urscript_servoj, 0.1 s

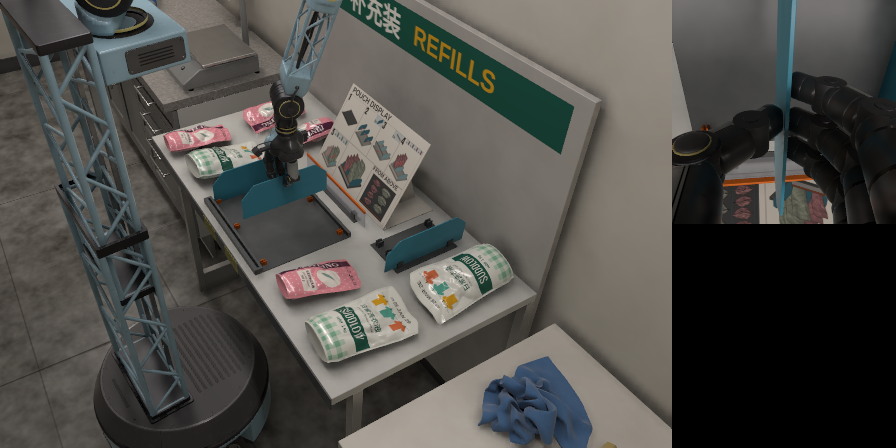R joints 33 71 4 128 -9 -16 -107, 392 -144 186, 0 13 -99, 9 99 13, 0, tips 0 -11 175, 30 9 178, 0 9 177, -30 10 178. Torso joints 990. Camera -361 -1431 1301, 44 61 -66, 81 -59 0
servoj([0.5792, 1.2455, 0.0721, 2.2319, -0.1646, -0.2732, -1.8759])
rq_move(255)
set_thumb([0.000, -0.011, 0.175])
set_index([0.030, 0.009, 0.178])
set_middle([0.000, 0.009, 0.177])
set_ring([-0.030, 0.010, 0.178])
set_torso([0.990])

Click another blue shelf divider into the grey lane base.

servoj([0.4909, 1.2903, 0.0895, 2.2562, -0.1006, -0.3487, -1.8508])
set_thumb([0.000, 0.009, 0.164])
set_index([0.030, -0.001, 0.173])
set_middle([0.000, 0.000, 0.173])
set_ring([-0.030, -0.002, 0.173])
